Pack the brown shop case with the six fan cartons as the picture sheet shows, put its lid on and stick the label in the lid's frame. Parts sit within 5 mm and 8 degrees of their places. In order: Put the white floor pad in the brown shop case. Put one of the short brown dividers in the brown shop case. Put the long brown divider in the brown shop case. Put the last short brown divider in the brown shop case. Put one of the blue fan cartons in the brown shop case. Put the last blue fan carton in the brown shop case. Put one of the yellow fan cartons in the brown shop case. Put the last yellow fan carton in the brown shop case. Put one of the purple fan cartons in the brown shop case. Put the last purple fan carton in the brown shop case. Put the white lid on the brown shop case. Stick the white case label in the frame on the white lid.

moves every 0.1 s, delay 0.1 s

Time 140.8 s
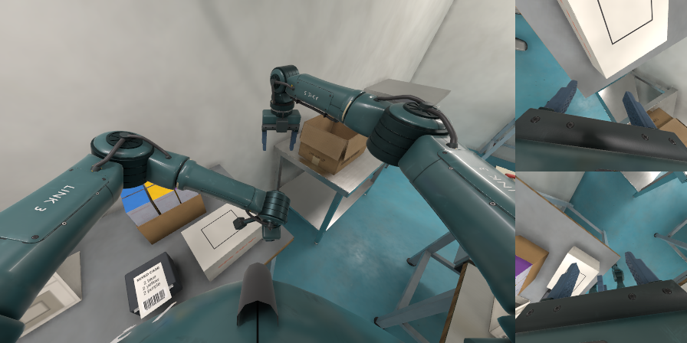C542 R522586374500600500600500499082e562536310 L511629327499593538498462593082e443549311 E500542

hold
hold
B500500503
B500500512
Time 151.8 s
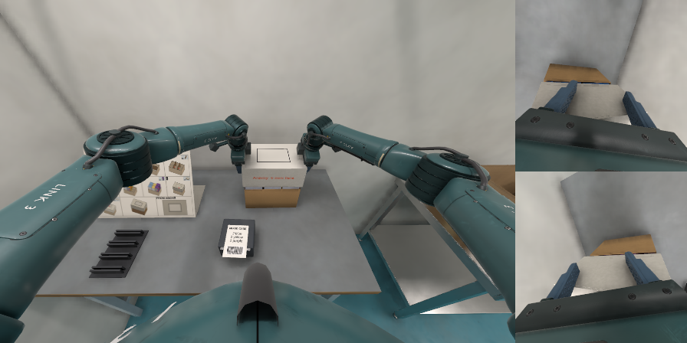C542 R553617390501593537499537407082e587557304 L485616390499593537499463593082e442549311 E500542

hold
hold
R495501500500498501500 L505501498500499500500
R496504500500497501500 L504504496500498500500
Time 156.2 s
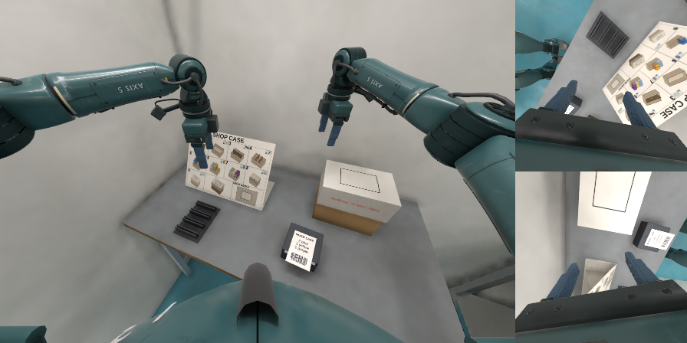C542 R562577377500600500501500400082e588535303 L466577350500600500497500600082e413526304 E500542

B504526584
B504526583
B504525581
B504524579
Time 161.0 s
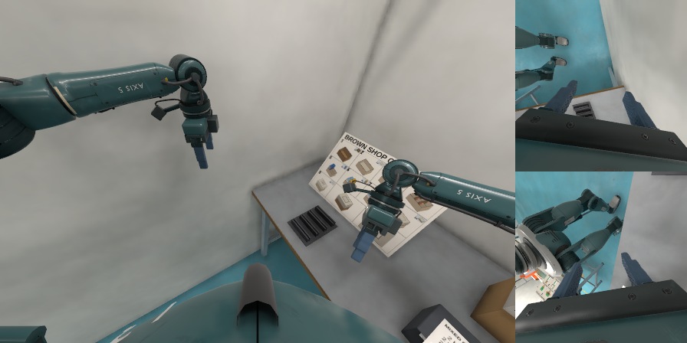C542 R567613294464579450551561560070e630555262 L466577351500600500497500600082e410526301 E500542

R519510474486476507500e494509509
R520509475485477506500
R520510475484478505500
R520509476484478503500
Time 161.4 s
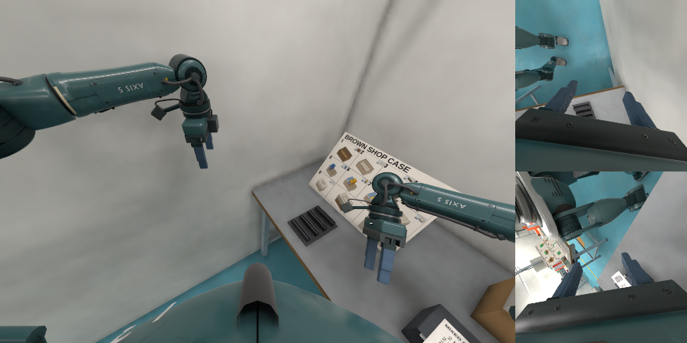C542 R575617283478562425522578558070e628558265 L466577351500600500497500600082e410526301 E500542

R520508477483478501500e489507516
R520508477482479500500e488503519
R520507478481480499500e486498524
R520507479481480498500e482495529
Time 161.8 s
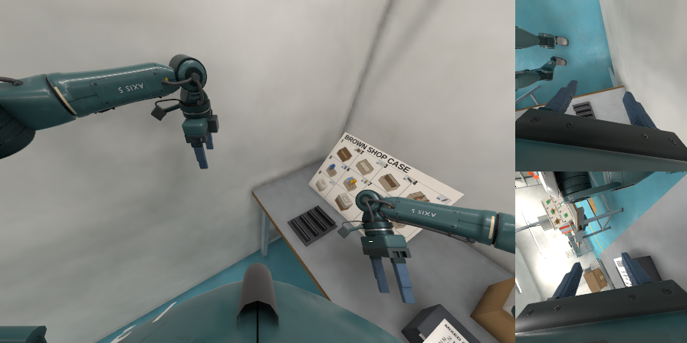C542 R583621272503540408504592540070e624562271 L466577351500600500497500600082e410526302 E500542

R520506481481480498500e477493533
R519506481481479498500e474498531
R519506482482480497500e473501528
R516505486485484498500e476506521
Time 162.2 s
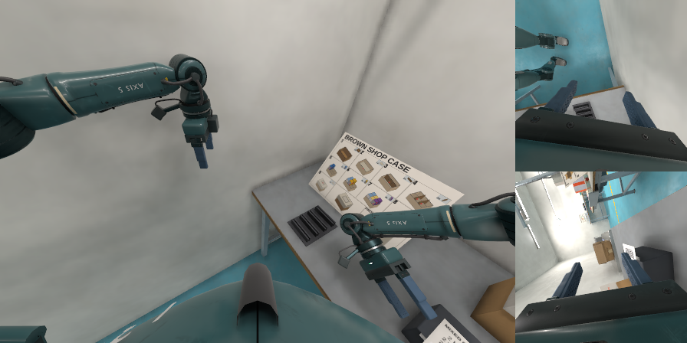C542 R591624264532513406499599513070e615560284 L466577351500600500497500600082e410526301 E500542

R512503491489489499500e483505513
R506502495495494499500e492502506
hold
R500500500500500500500
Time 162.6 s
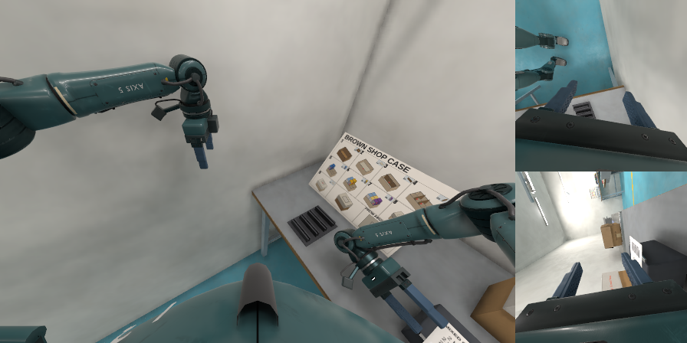C542 R596625261545500410500600500070e607562290 L466577351500600500497500600082e410526302 E500542

hold
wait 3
R499500499
R499501499
hold
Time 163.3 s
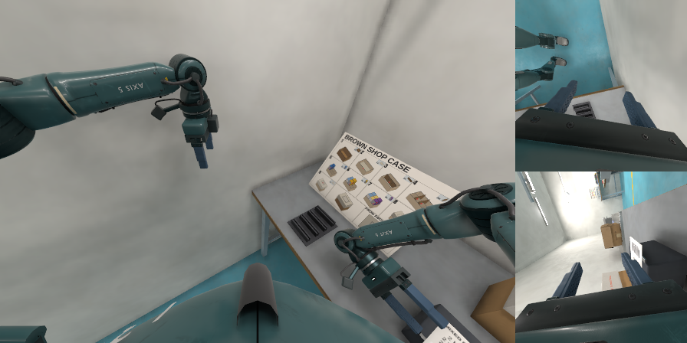C542 R595625260544500410500600500070e607562290 L466577351500600500497500600082e410526301 E500542

hold
hold
R501516498500500500460
R502533497500501500460
R503541495500502500461
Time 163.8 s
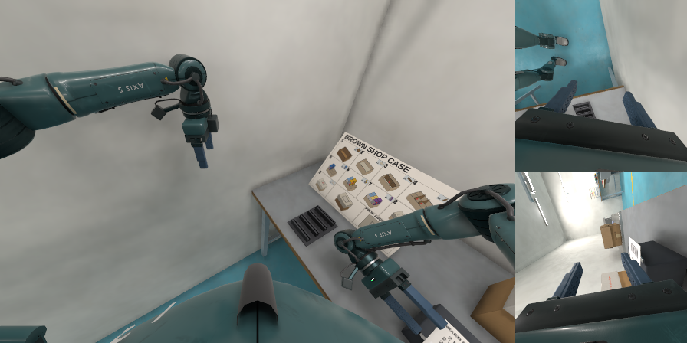C542 R596627260544500410500600500064e607564290 L466577351500600500497500600082e410526302 E500542

R504539494
R507528487
R509515481
R510506480
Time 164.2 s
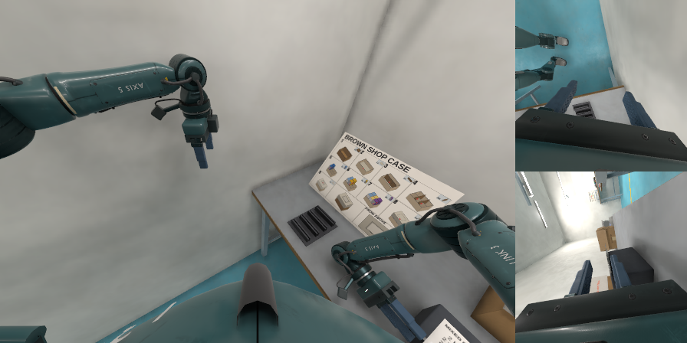C542 R597642257543500410500600500028e601575289 L466577351500600500497500600082e410526301 E500542

R507502484
R504500491
hold
R500500500
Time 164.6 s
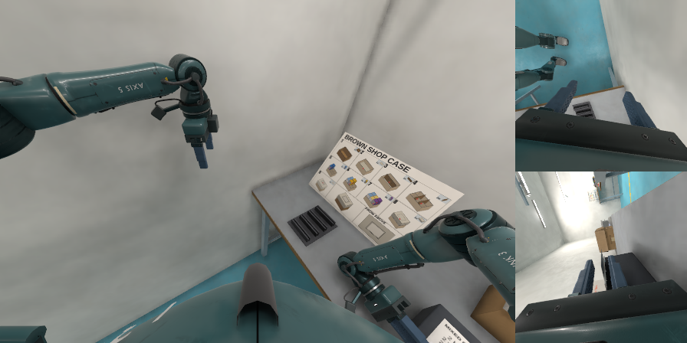C542 R601644250543500410500600500025e604575286 L466577351500600500497500600082e410526302 E500542

hold
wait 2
R500500500500501500474
hold
R500500500500500500500
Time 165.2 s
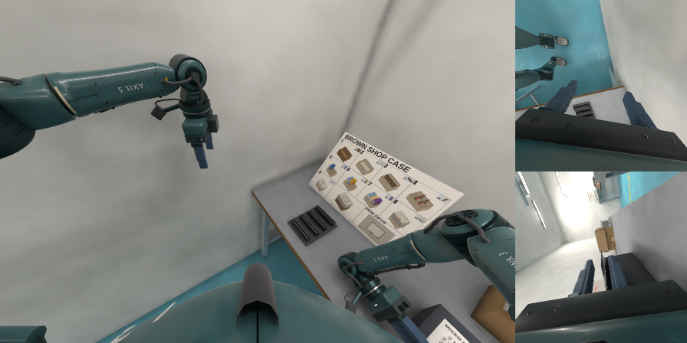C542 R601644250543500410500600500022e604575286 L466577351500600500497500600082e410526301 E500542

hold
hold
hold
R500497500
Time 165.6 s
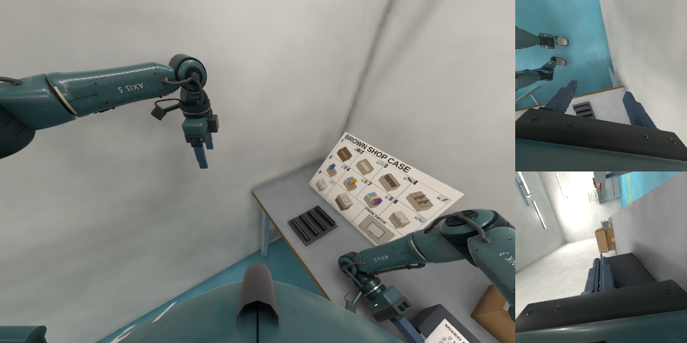C542 R601644250543500409500600500000e604575286 L466577351500600500497500600082e410526301 E500542

R500493500
R500487500
R500481500e508484502
R500470501
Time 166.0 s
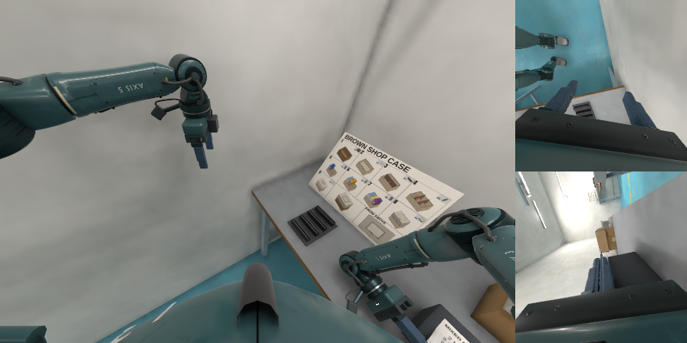C542 R601641250543500410500600500000e606573286 L466577351500600500497500600082e410526301 E500542

R501458501
R501461500
R500479500
R500494500
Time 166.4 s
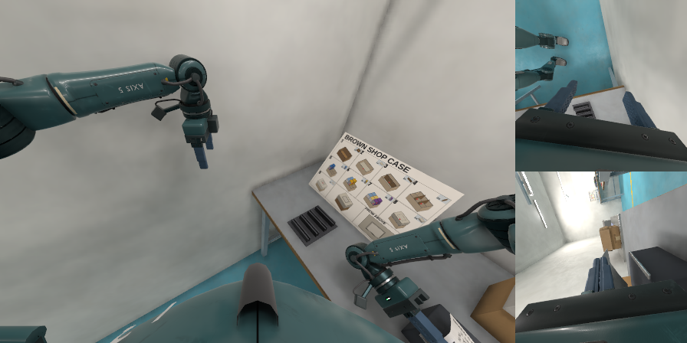C542 R601627250542501409500600501000e613562285 L466577351500600500497500600082e410526302 E500542

hold
hold
B500499497
B499496488
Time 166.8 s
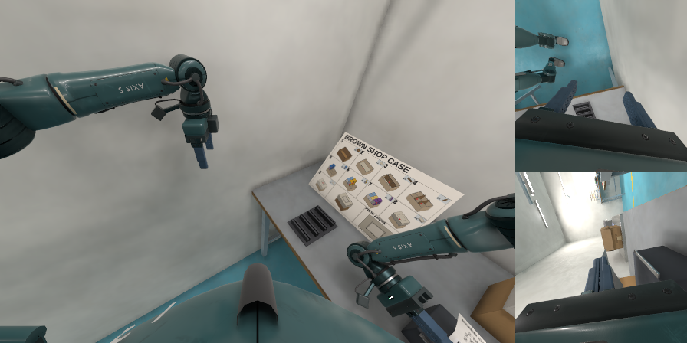C542 R601625250542500409500600500000e614561285 L466577351500600500497500600082e410526302 E500542

B498492474
B497488460
B497485448
B496482438
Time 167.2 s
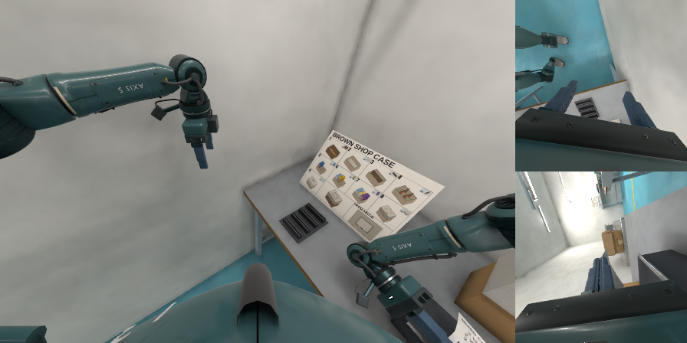C542 R601625250542500409500600500000e614561285 L466577351500600500497500600082e410526301 E500542

B495480430
B494478425
B494477423
B494477423
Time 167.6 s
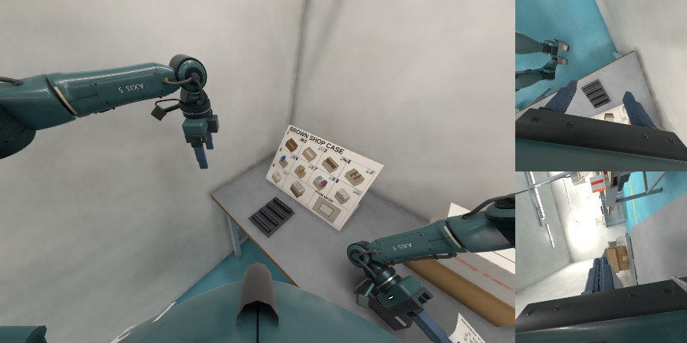C542 R601625250542500409500600500000e614561285 L466577351500600500497500600082e410526301 E500542

B494478426
B495480432
B496483441
B496486451
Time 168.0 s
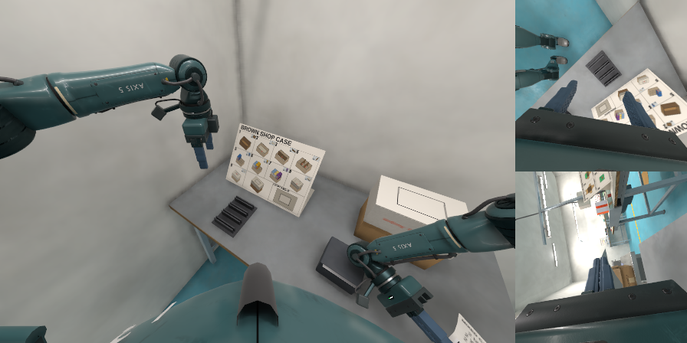C542 R601625250542500409500600500000e613561285 L466577351500600500497500600082e410526302 E500542

B497489463
B498493476
B500497489
B501498491
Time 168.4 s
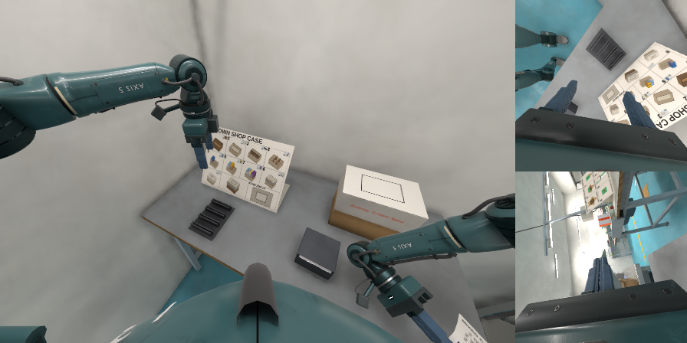C542 R600625250542500409500600500000e613561285 L466577351500600500497500600082e409526302 E500542

B503495482
B504491468
B506487454
B507484443
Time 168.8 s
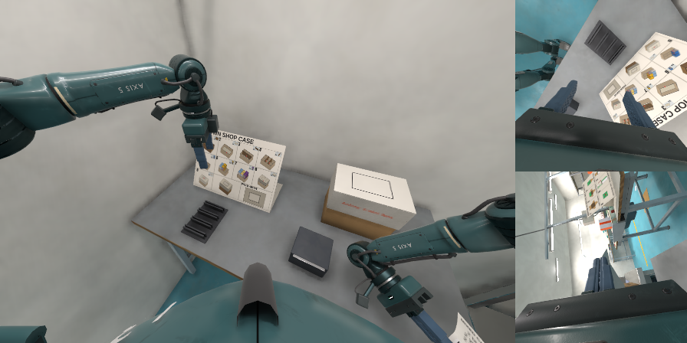C542 R601625250542500409500600500000e614561285 L466577351500600500497500600082e410526302 E500542

B508481434
B508479428
B509478424
B509478423
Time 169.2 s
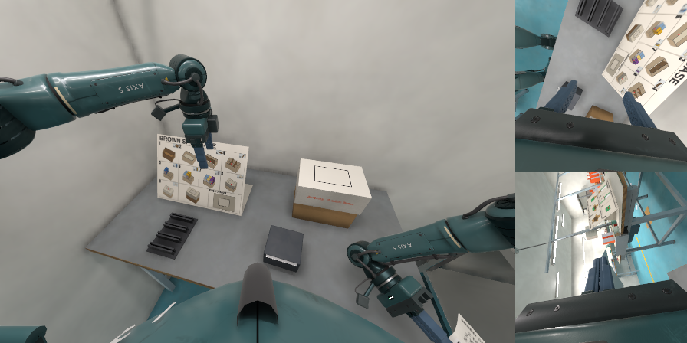C542 R601625250542500409500600500000e614561285 L466577351500600500497500600082e410526301 E500542

B509478425
B508479428
B508481434
B507484444
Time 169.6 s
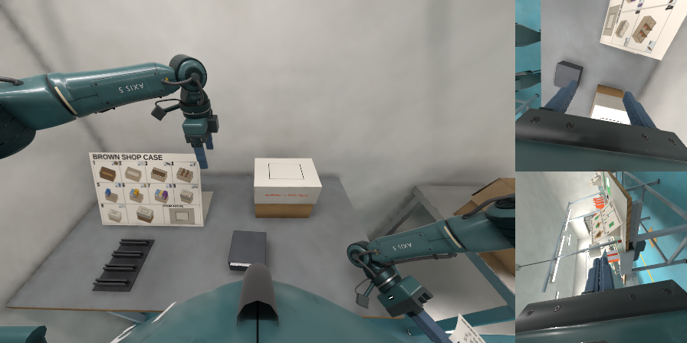C542 R601625250542500409500600500000e614561285 L466577350500600500497500600082e410526301 E500542

B505488455
B504491468
B502495481
hold
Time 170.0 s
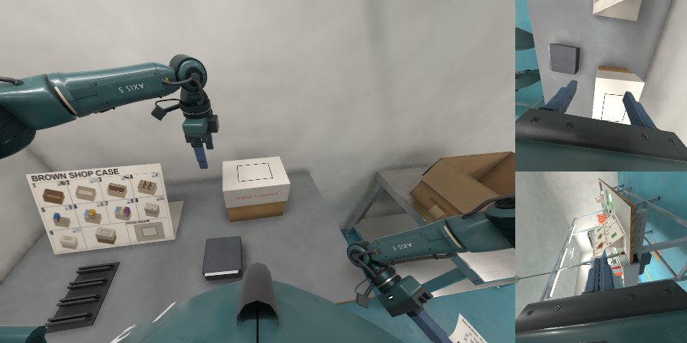C542 R601625250542500409500600500000e613561285 L466577351500600500497500600082e410526302 E500542

hold
hold
hold
hold
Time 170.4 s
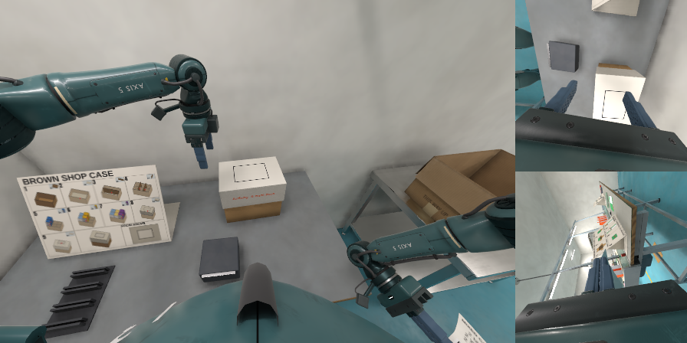C542 R601625250542500409500600500000e614561285 L466577351500600500497500600082e410526302 E500542

R488497510505510500500 L506500506500486500460
R476494521509521501500 L511499512500473500460
R472493527511526502500 L515499515500467500460
R472493526511525501500 L515500515501467500460
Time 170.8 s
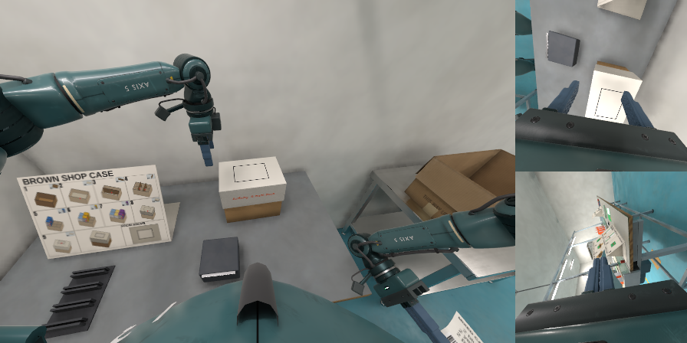C542 R596624255529507404500600507000e616559284 L469577353500600500478500598071e413526303 E500542

R471493527511525501500 L515499515501467500460
R471493527511526500500 L514499515501467500460
R471493528510526499500 L514499516500466500460
R470493529509526499500e508489492 L515499516501466500465
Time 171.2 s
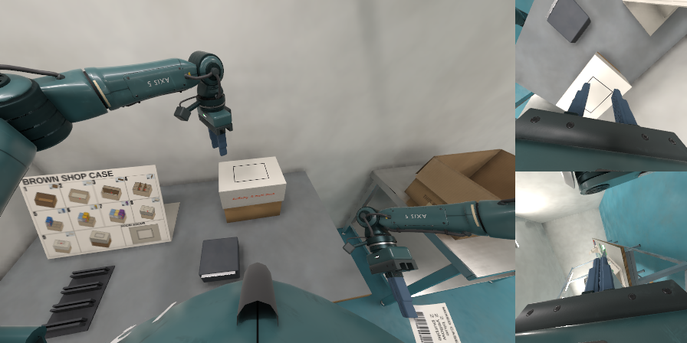C542 R584621266492523403504597523000e620554280 L475577359500600500435500576035e422525306 E500542

R471493530509526498500 L515499515501467500500
R471492531508527497500 L514499515501467500500
R471492532507527496500 L514499515501467500500
R471492533507527496500 L515499515501467500500
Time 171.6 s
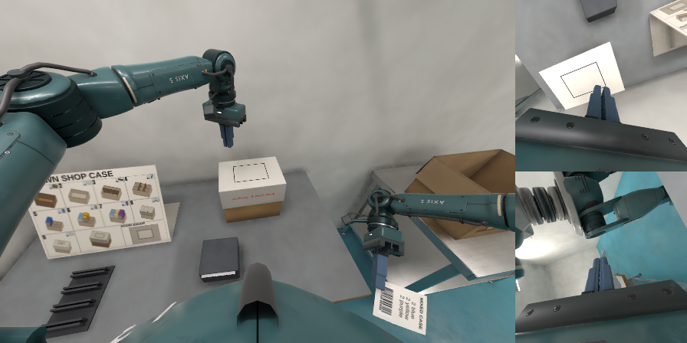C542 R572618279458536417518593531000e624550276 L481577366500600500407500536000e432526309 E500542

R472491533506527496500 L515500515500467500500
R472491533505527496500 L514499514500469500500
R472491533504527497500 L509499509501481500500
R472491534503528497500e505494492 L503500503501493501500
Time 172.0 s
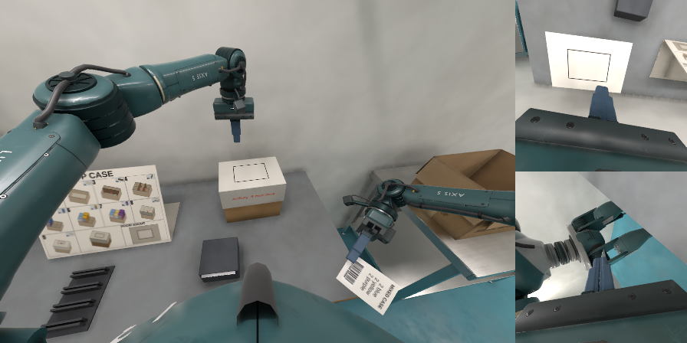C542 R560615294433546442536589529000e627547271 L487576372501600499401500489000e445527310 E500542

R472490535502528497500e505493492
R473490535501528498500e503495495 L499500500
R474491535501528499500
R474491535501528499500
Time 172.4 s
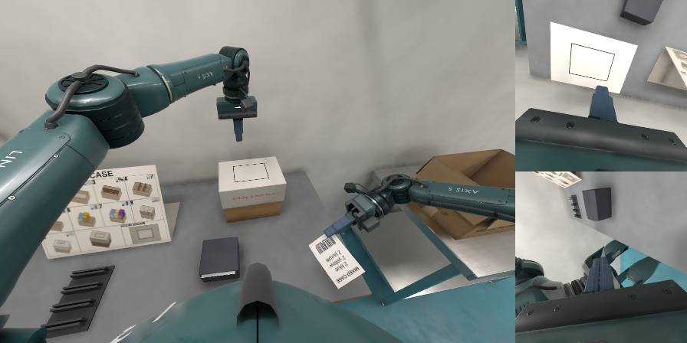C542 R548610309417550474548586514000e629545268 L488576373500600500402500483000e447527310 E500542

R474490535501528500500
R475490535501528501500
R476490535501528502500
R476489535501528503500
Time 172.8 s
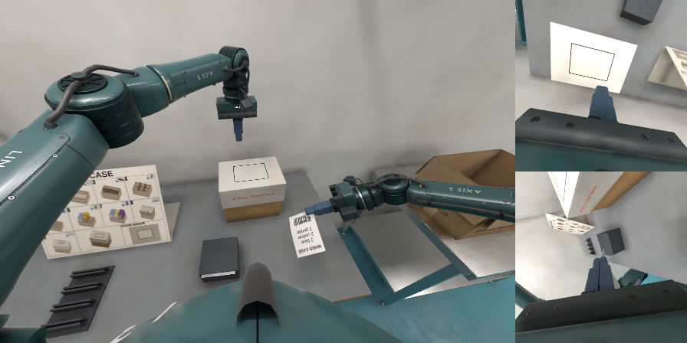C542 R538606324414550510550586495000e629544268 L488576373500600500401500483000e447526310 E500542

R476489535501527504500
R476489535502527504500
R477490534502527505500
R478490534503528505500
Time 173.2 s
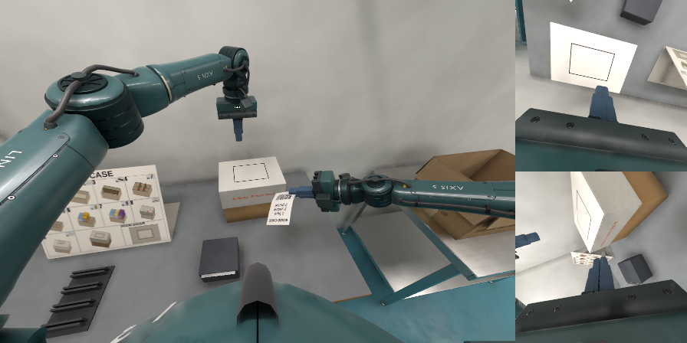C542 R528601340423546544540589478000e624542276 L488576373500600500401500483000e447526310 E500542

R479491533504528504500e473503532
R480491533505527504500e467511533
R481496532506527504500e463517533
R481499532507527504500e457520533 L500503500
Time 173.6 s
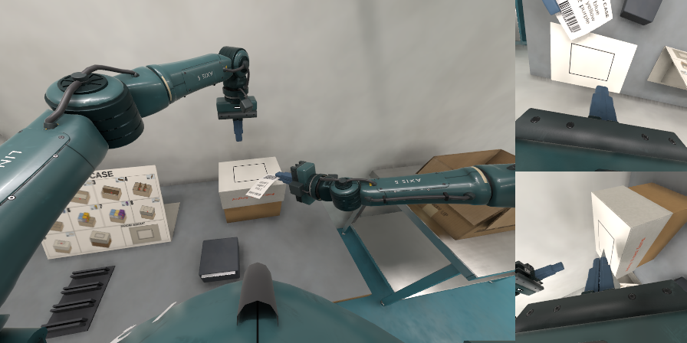C542 R520597354443538573523593470000e613543289 L488576373500600500401500483000e447527310 E500542

R481502532508527504500e449523532 L500516500
R481507530508525503500e446527527 L500531500
R485517521506519501500 L500536500
R491525512503512501500 L500532500
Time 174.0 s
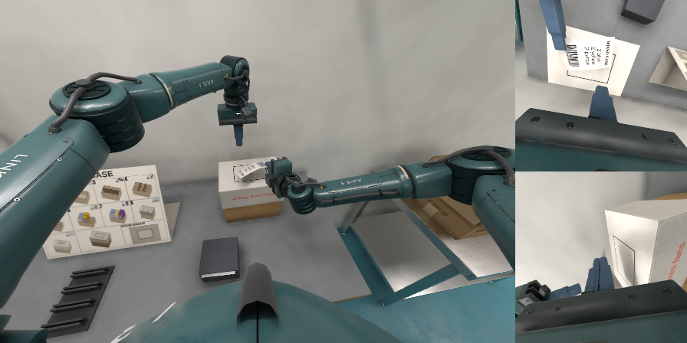C542 R513597368474526593507597475000e594552302 L488583373500600500401500483000e446530311 E500542

R496526505 L500523500
R499521501501502500500 L501515500
R500512499
L500502500
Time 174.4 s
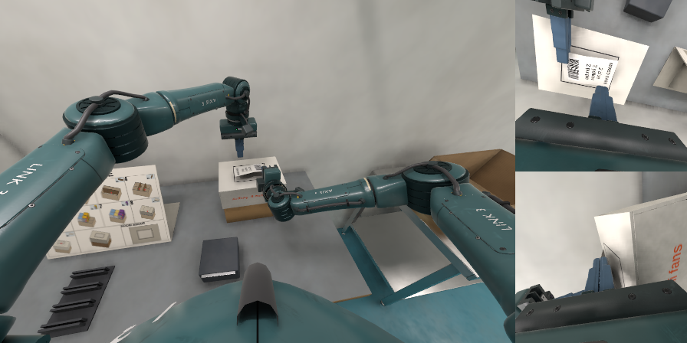C542 R511607371484522596503597478000e585561303 L488593373500600500401500483000e445535311 E500542

R499500500
hold
L500502500
R500500500500501500500 L499513497500500499500
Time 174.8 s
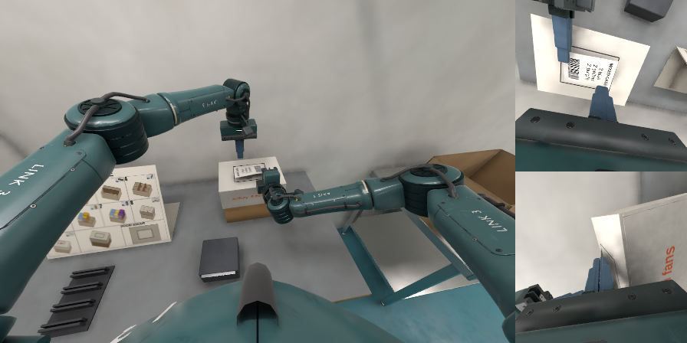C542 R511608371484522596503597478000e584562303 L488594373500600500401500483000e445535311 E500542

R501499500500503500500 L499525495
L498532494
L499531495
L499524496
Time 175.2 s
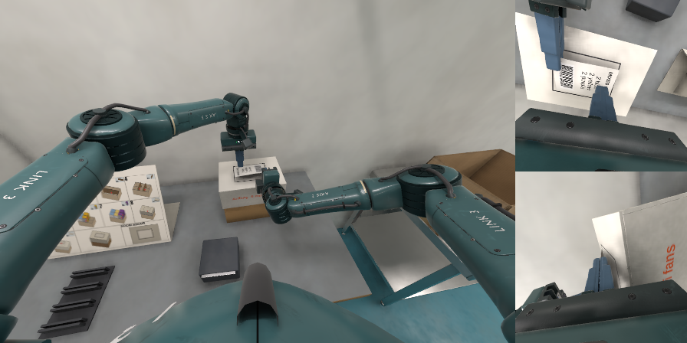C542 R511608371487522597503597478000e584562304 L487604371500600500401500483000e442539311 E500542

L499516499
L499512500
L500510500
L501506500
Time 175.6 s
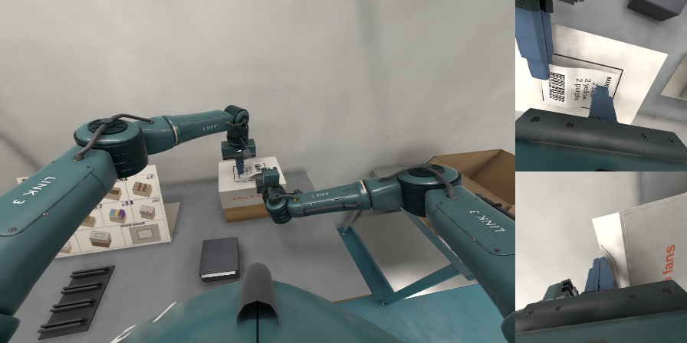C542 R511608371487522597503597478000e584562304 L487611370500600500402500483000e442543311 E500542

hold
L500504500
hold
hold
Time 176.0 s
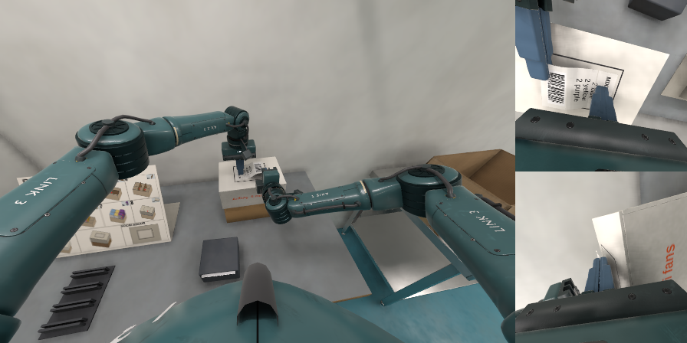C542 R511608371487522597503597478000e584562304 L487611370500600500402500483000e442544312 E500542

hold
hold
R500500501
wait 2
R500500501500501500514
R500500501500501500509
hold
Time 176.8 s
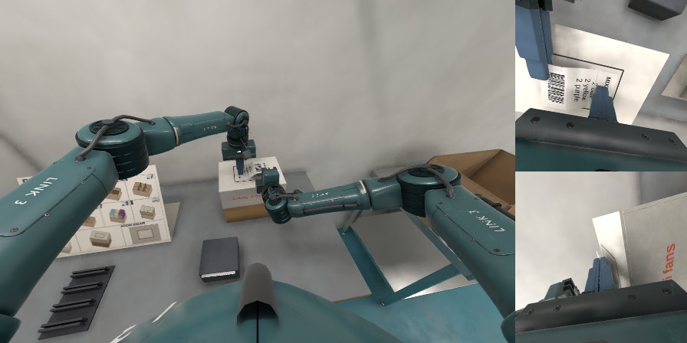C542 R511608371488522597503598478004e583562304 L487611371500600500402500483000e442544312 E500542

hold
hold
hold
hold
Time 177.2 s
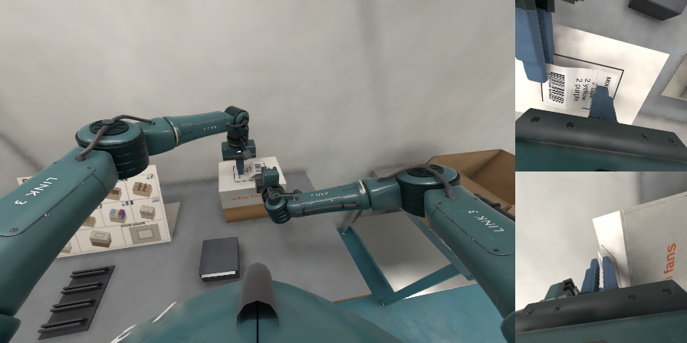C542 R511608371488522597503598478008e583563304 L487611370500600500402501483000e442544312 E500542

R501499495
R502498490
R502497486e506497499
R503496486e505495500
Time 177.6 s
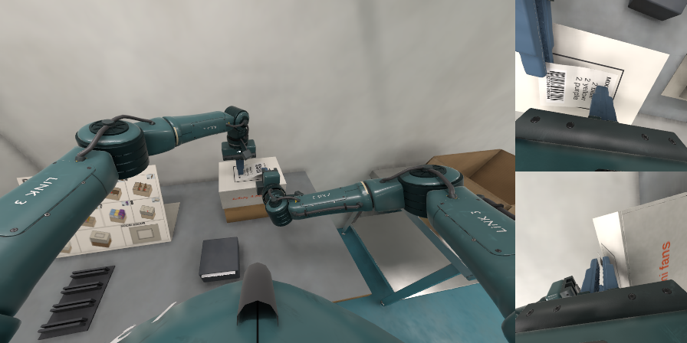C542 R511607368488522597503597478008e584563304 L487611370500600500402501483000e442544312 E500542

R503493482
R504489476
R504485470
R504484468
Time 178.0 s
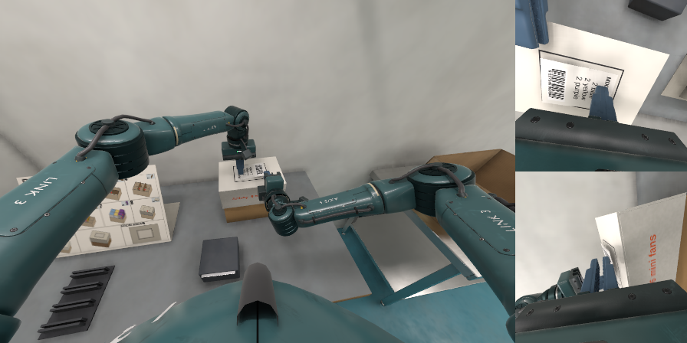C542 R512603359488522597503597478008e587561303 L487611370500600500402500483000e442543312 E500542

R503490480
R501497493
R501500500500500500500
R500501501
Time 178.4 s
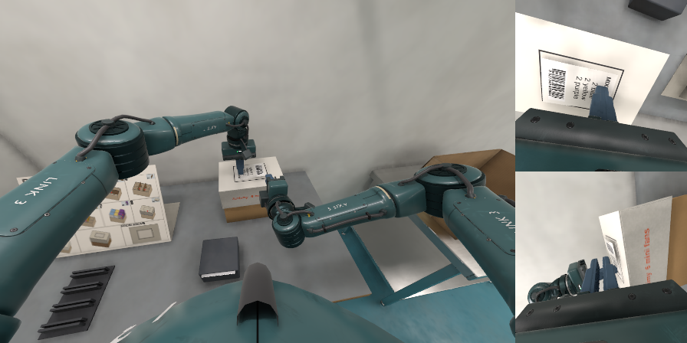C542 R513600352488522597503597478008e590560302 L487611370500600500402500483000e442544312 E500542

Re500497501
hold
hold
L501498500
